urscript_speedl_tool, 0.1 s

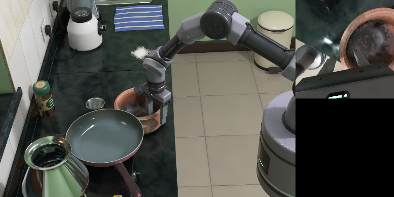R -41 1263 1424, -5 100 5, -72 -6 69, 60. Camera 1345, -4 63 77, 100 6 0

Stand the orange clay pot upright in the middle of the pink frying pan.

speedl(in_tool([0.009, 0.006, 0.108, -0.01, -0.04, 0.07]), a=5)
rq_move(209)
